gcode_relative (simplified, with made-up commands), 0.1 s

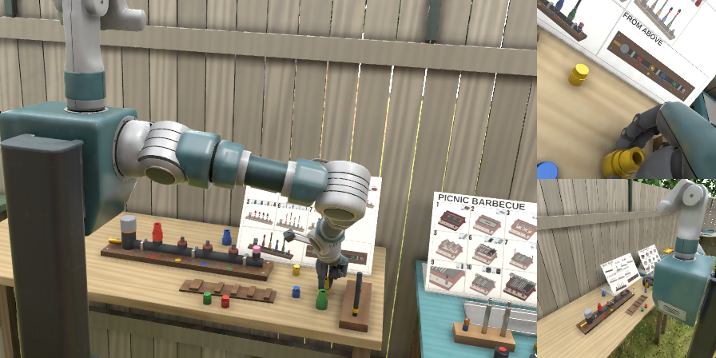R 460 -457 23, 0 0 -100, 99 -13 0, 26, tips 16 25 124, 24 67 125, 6 65 125, -10 40 63, -21 40 57. Base. Camera -869 -568 745, 93 20 -30, 22 -97 5

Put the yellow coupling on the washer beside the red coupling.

G91 G1 X-0.2 Y0.2 Z8.7 A0.0 B0.0 C0.0 S10.2
